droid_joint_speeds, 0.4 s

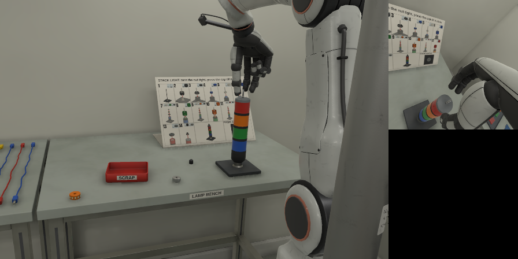R joints 21 6 87 -51 75 35, 584 -294 286, 0 0 -100, 36 -93 1, 62, tips 21 25 176, 33 109 177, 9 108 177, -14 57 94, -30 55 85. Torso joints 389. Camera -215 487 461, 77 -57 -28, -58 -81 4

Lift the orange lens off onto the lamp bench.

[0.00, 0.02, 0.39, 0.01, -0.44, 0.40, 0.55, 0.000, 0.000, 0.000, 0.000, 0.000, 0.000, 0.000, 0.000, 0.000, 0.000, 0.000, 0.000, 0.000, 0.000, 0.000, 0.001]
